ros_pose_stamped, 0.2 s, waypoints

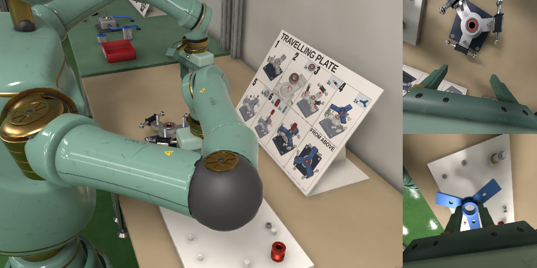R 369 -220 105, 0 0 -100, 99 -11 0, 35. L 483 106 134, 0 0 -100, -18 98 0, 98. Base. Camera 107 -796 640, 33 76 -56, 92 -40 0
right_pose: {position: {x: 0.3689, y: -0.2198, z: 0.1054}, orientation: {x: 0.747, y: 0.665, z: 0.002, w: 0.001}}
right_gripper: {position: 0.0354}
left_pose: {position: {x: 0.4828, y: 0.1061, z: 0.1341}, orientation: {x: 0.093, y: -0.996, z: 0.001, w: 0.001}}
left_gripper: {position: 0.0980}
base: {forward: 0.0000, left: 0.0000, turn_left: 0.000}

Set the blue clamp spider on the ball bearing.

right_pose: {position: {x: 0.3689, y: -0.2036, z: 0.1255}, orientation: {x: 0.753, y: 0.658, z: 0.001, w: 0.001}}
right_gripper: {position: 0.0284}
left_pose: {position: {x: 0.4981, y: 0.1275, z: 0.1341}, orientation: {x: 0.160, y: -0.987, z: 0.001, w: 0.002}}
left_gripper: {position: 0.0930}
base: {forward: 0.0000, left: -0.0001, turn_left: 0.000}
